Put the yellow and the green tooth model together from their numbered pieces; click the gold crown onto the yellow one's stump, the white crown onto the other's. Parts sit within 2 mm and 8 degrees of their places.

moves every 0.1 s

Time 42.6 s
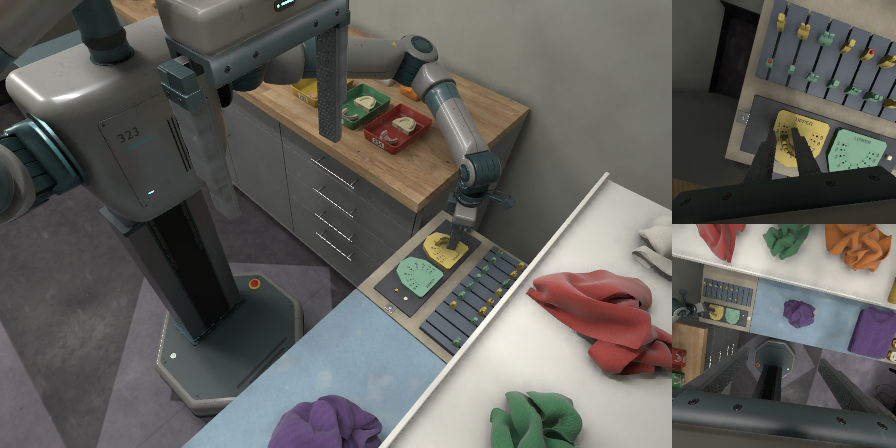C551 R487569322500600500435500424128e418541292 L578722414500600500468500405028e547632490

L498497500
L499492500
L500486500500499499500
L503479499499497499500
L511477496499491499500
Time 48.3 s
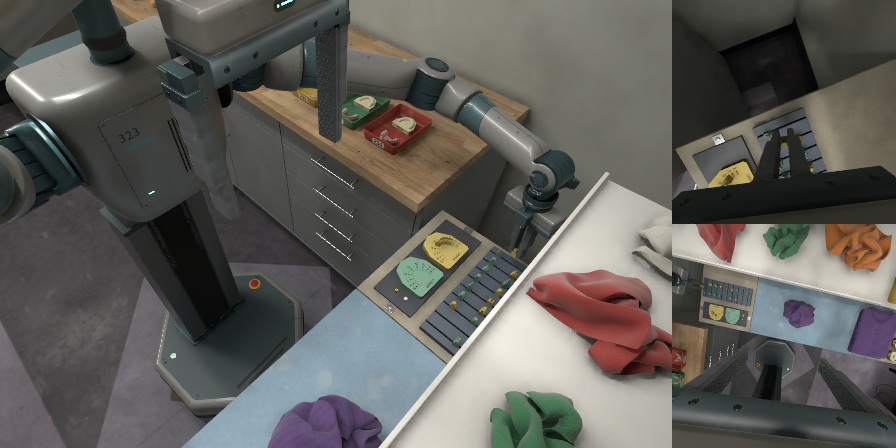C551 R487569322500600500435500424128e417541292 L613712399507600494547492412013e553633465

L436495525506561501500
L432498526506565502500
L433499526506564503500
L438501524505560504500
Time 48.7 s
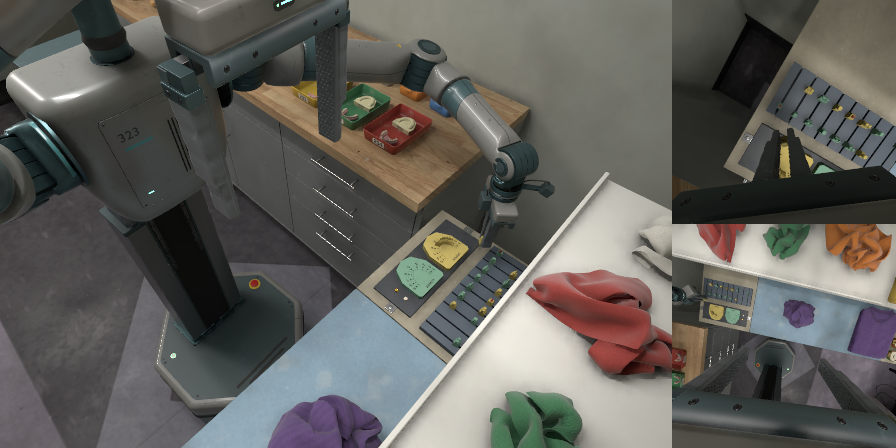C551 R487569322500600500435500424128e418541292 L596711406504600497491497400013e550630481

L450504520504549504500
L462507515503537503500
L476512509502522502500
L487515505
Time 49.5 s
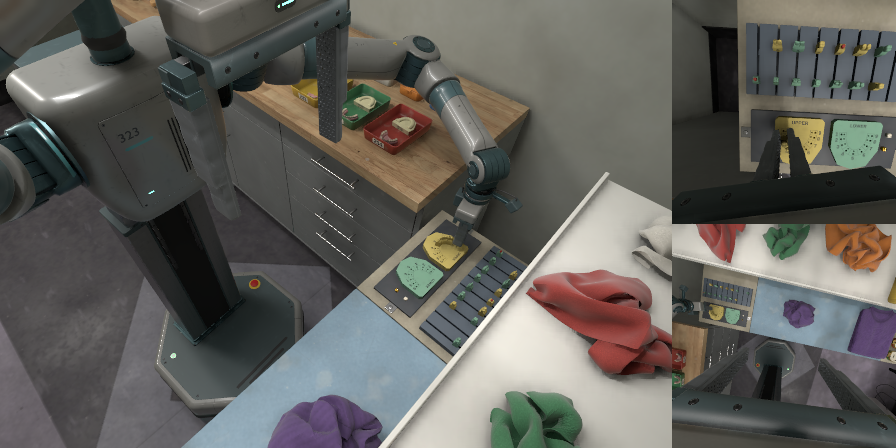C551 R487569322500600500435500424128e418541292 L582718412500600500445500417013e548631488

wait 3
L498499500
L497499500
L497499501
L497500501
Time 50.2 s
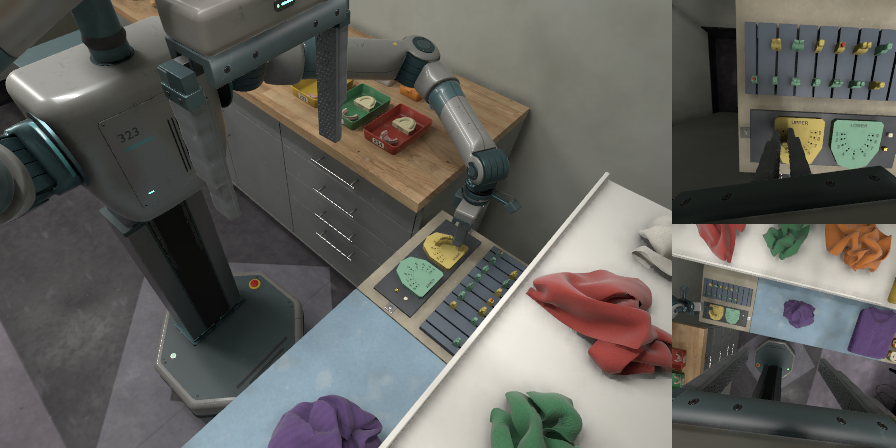C551 R487569322500600500435500424128e418541292 L581718412500600500445500417013e548632488

L498501501
L498503500
L499505500
L499506500
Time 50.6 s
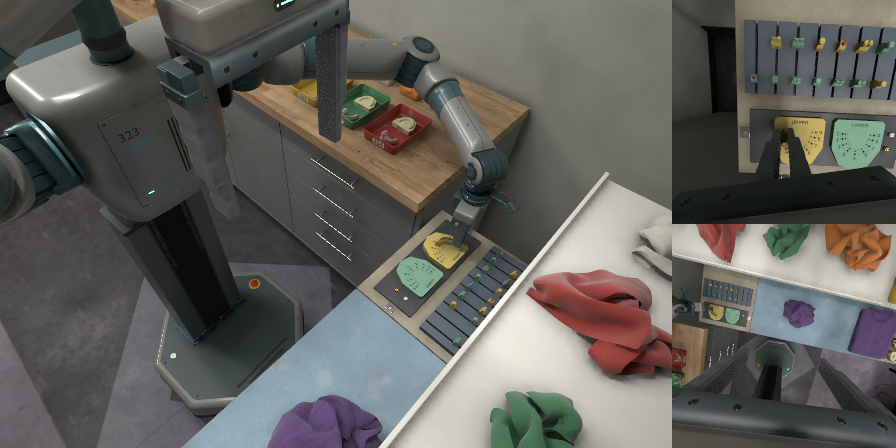C551 R487569322500600500435500424128e418541292 L581719412500600500445500417013e548632488

L499506500
L499506500
L499505500
hold
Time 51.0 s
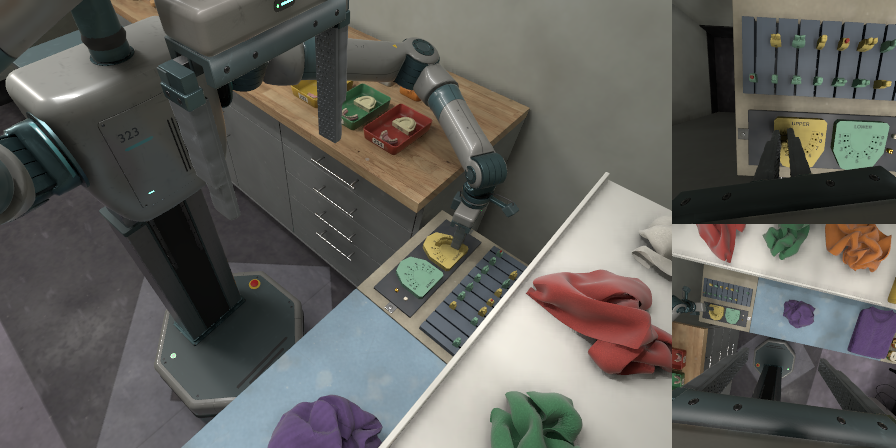C551 R487569322500600500435500424128e418541292 L581721412500600500445500417013e548633487

L499501500
hold
hold
L499500500500500500515
hold
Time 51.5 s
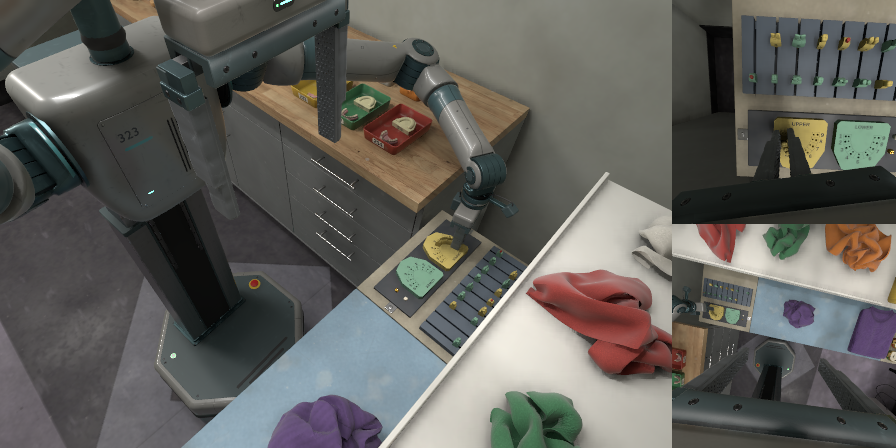C551 R487569322500600500435500424128e418541292 L581722412500600500445500417013e548633487

hold
hold
L498495500
L498489500
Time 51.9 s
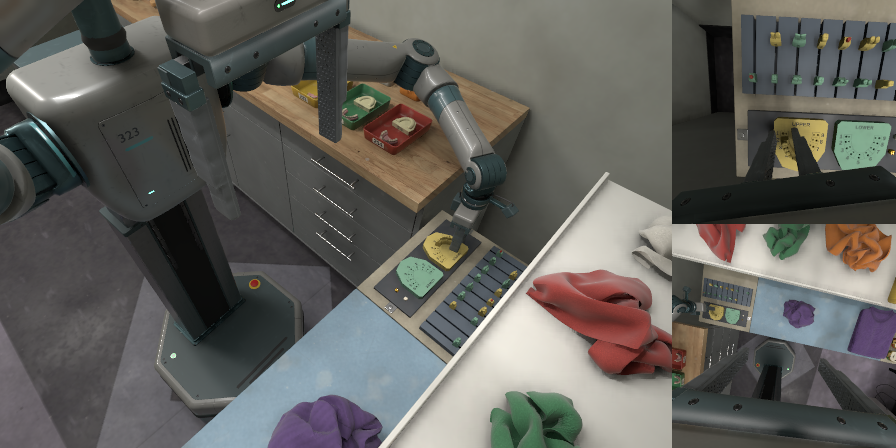C551 R487569322500600500435500424128e418541292 L581722412500600500445500417028e548633487

L498483499500499500500e502492500
L498477497500497500500e503490498
L496477489500490500500
L494481476500479500500
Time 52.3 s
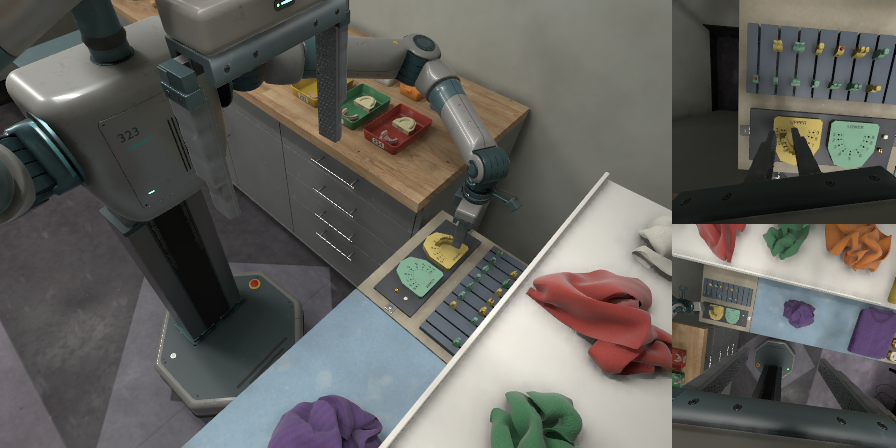C551 R487569322500600500435500424128e418541292 L581717411500600500447500415028e548631488

L491488460500466500500
L489493445500453500500
L487496435500443500500
L485498428500436500500e511516436
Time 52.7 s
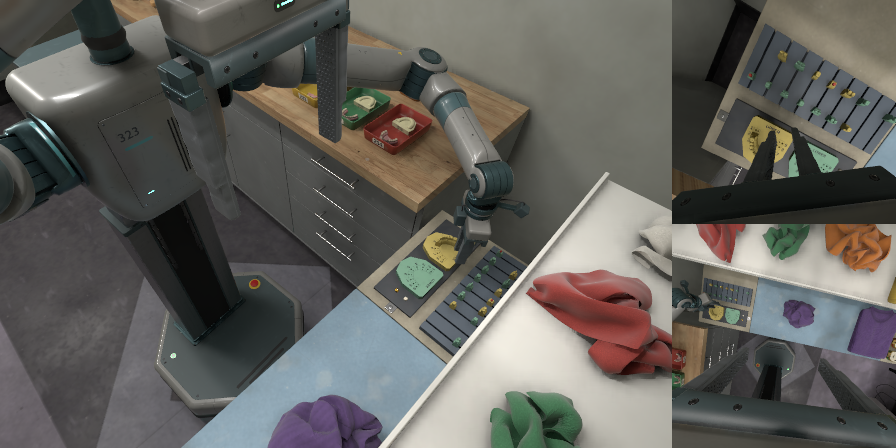C551 R487569322500600500435500424128e418541291 L578714397499600500486500401028e551633477

L484499428500435499500e508516435
L484499431500437499500e505515436
L485500440500445499500e502513444
L488502453500457500500
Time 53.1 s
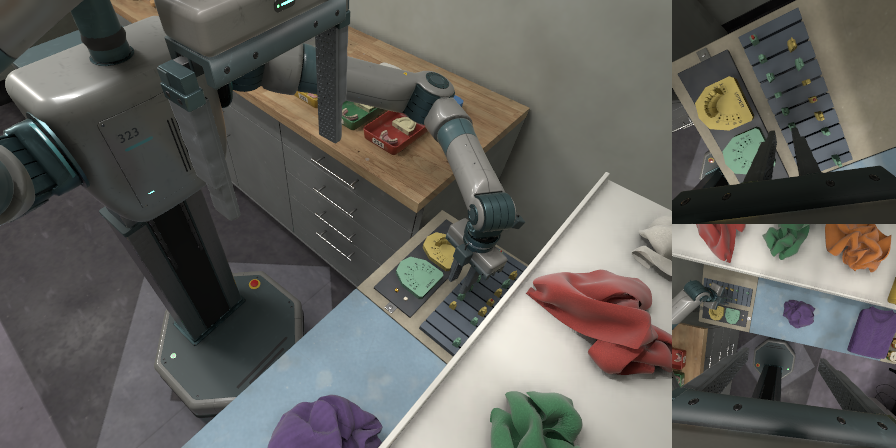C551 R487569322500600500435500424128e418541292 L573714374500600501556501417028e553638458

L492504468500471500500
L495505482499484500500
L497505492
hold
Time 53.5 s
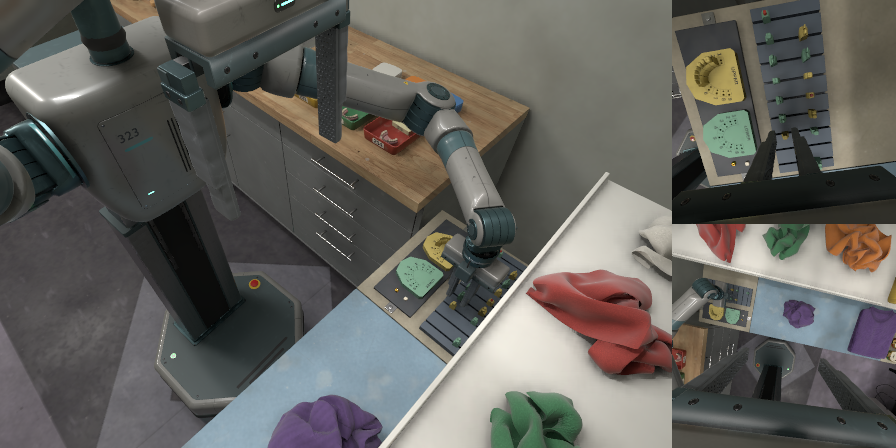C551 R487569322500600500435500424128e418541292 L572716368499600500570501429028e552640451

L499501499500499499500
hold
hold
L499499500
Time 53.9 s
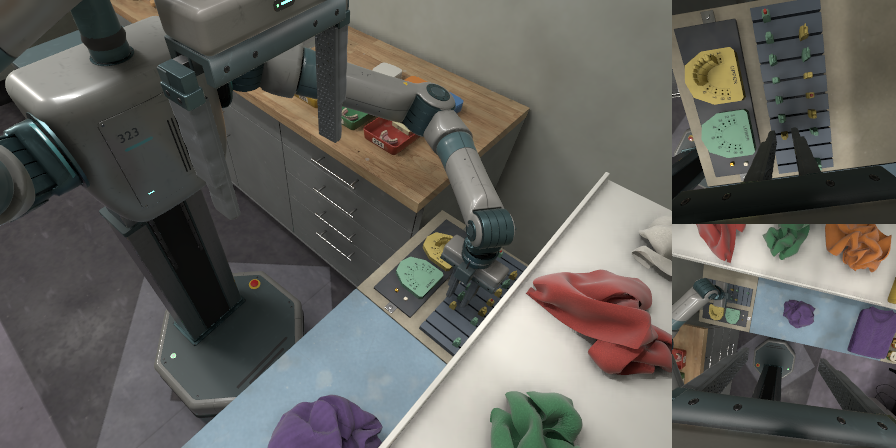C551 R487569322500600500435500424128e418541292 L572717368500600500571500429028e552641450

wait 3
L499499501
hold
hold
L499506500
L499512500
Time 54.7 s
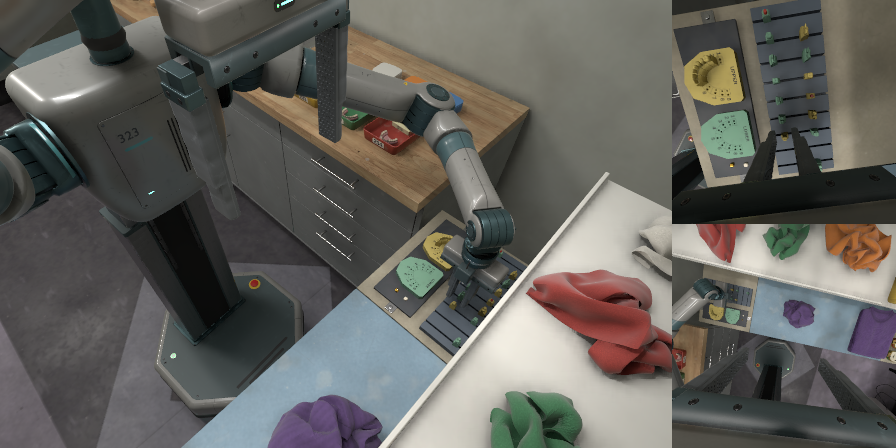C551 R487569322500600500435500424128e418541292 L572718368500600500571500429028e552641451

L499518500
L499518500500500500496
L498514500
L498509500
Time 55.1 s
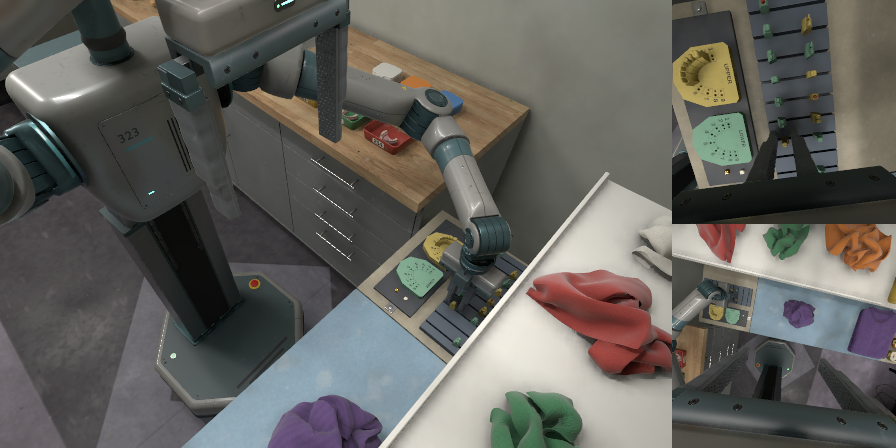C551 R487569322500600500435500424128e418541292 L572723368500600500571500429024e551643450

hold
hold
hold
L499499499500500500496
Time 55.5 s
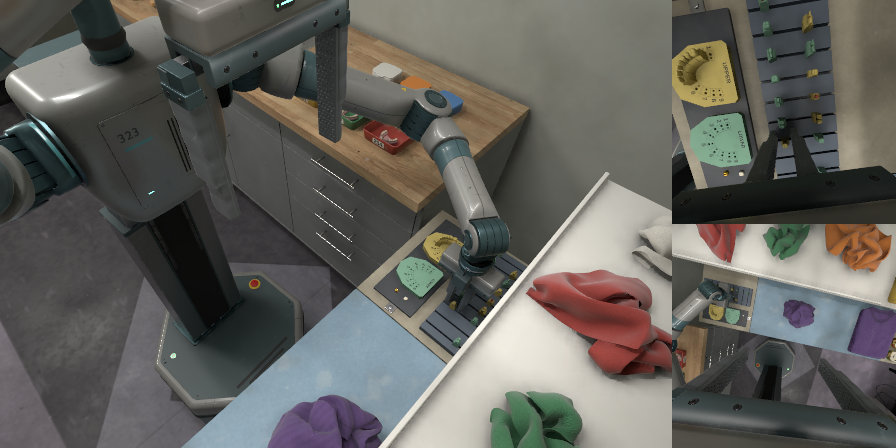C551 R487569322500600500435500424128e418541292 L572724368500600500571500429024e551644450

hold
hold
L499498500
L499498500500500500494
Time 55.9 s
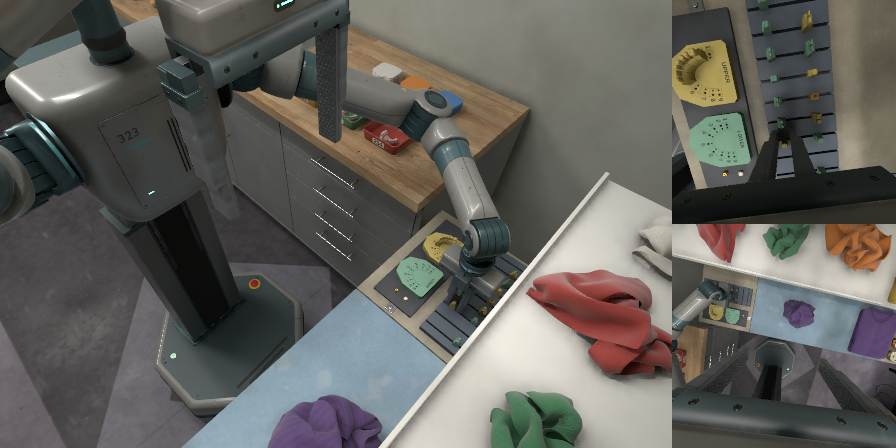C551 R487569322500600500435500424128e418541292 L572724368500600500571500429014e551644450

hold
L498498500500500500495
hold
L498499500500500500495
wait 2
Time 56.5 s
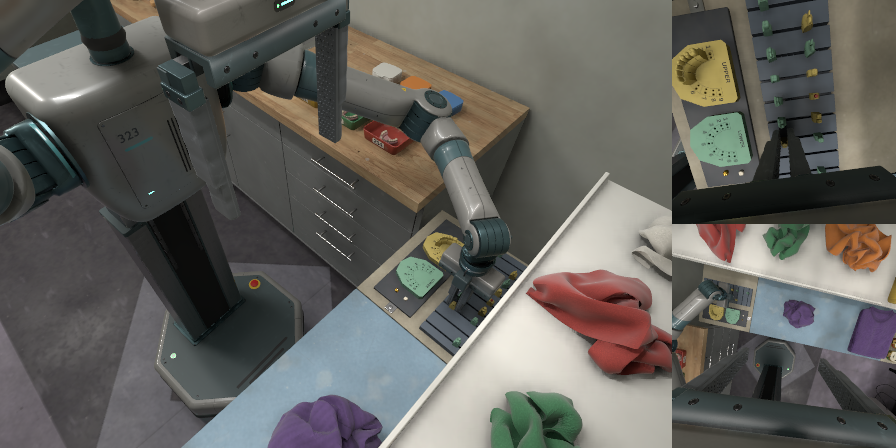C551 R487569322500600500435500424128e418541292 L572724368499600500571501429013e551644450

L499493500
L499486500
L499476501500502499500
L499469504500505499500
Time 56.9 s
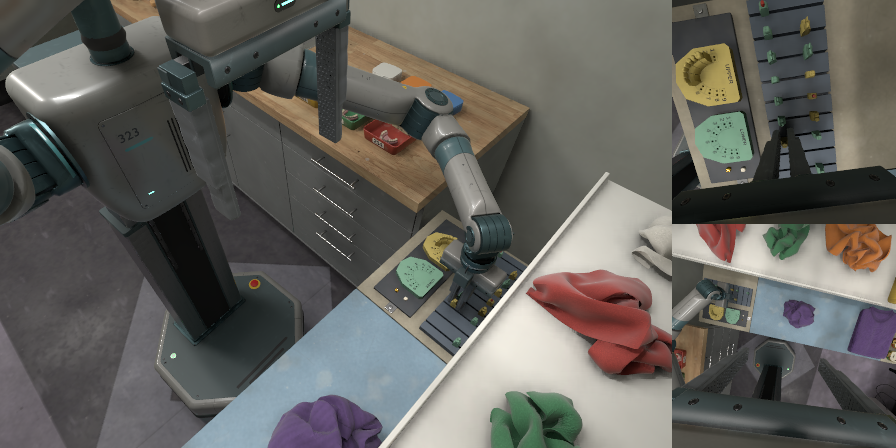C551 R487569322500600500435500424128e418541292 L572720368500600500570500429013e551643450

L501469512500513500500
L504473522500523500500
L509482534500536500500e503484529
L511490544500547500500e502484536
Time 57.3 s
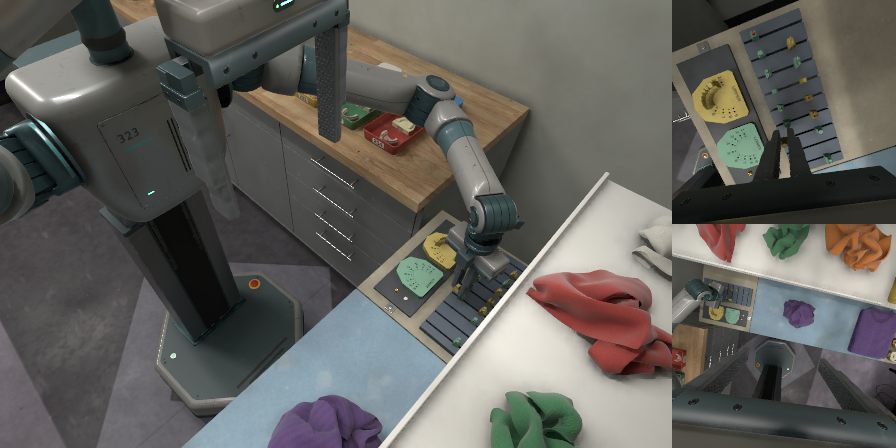C551 R487569322500600500435500424128e418541292 L574712375501600500550500414013e553638456

L513496553500556500500e500484542
L513498558500561501500
L514499560501564500500
L513499559501564500500
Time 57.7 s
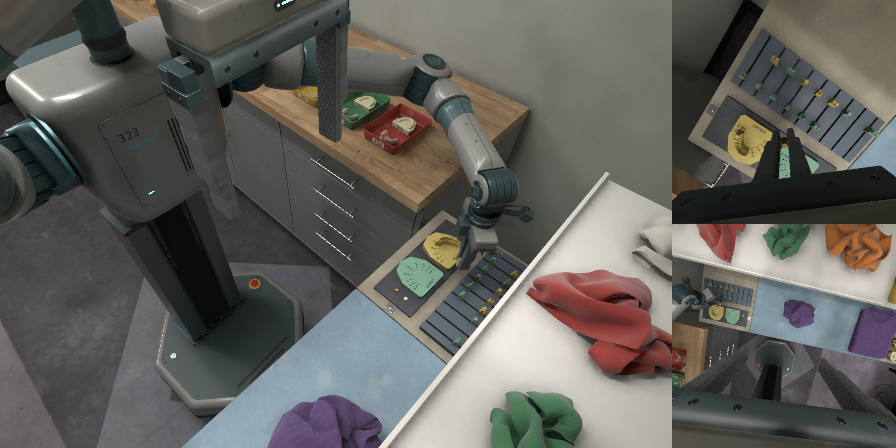C551 R487569322500600500435500424128e418541292 L579712392500600500489500401013e552633470

L513499555501560500500
L511499549501554500500
L509502539500543500500
L506505529500531500500
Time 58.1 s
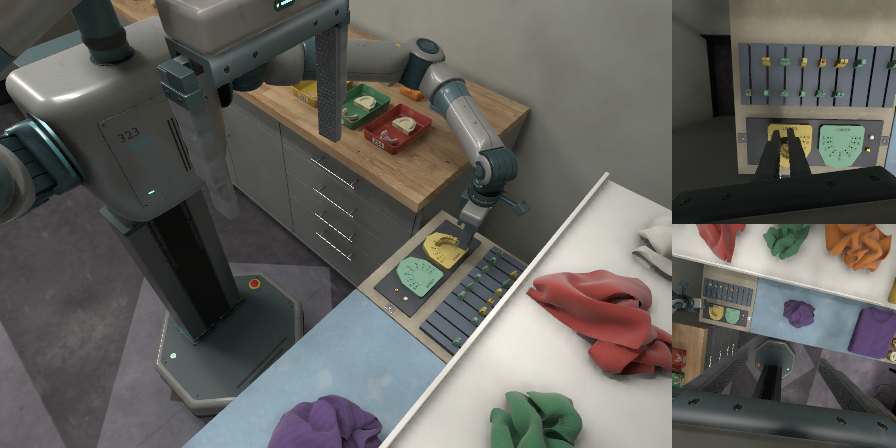C551 R487569322500600500435500424128e418541292 L582712405500600500442500418013e550630483

L503511518500519500500
L501515509
L500515504
L499513501
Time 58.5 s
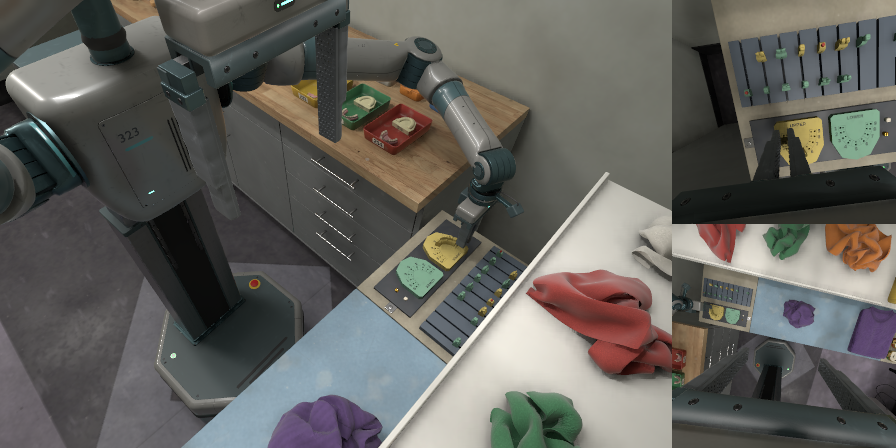C551 R487569322500600500435500424128e418541292 L584717410500600500430500429013e549631485

hold
hold
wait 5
L498499499
hold
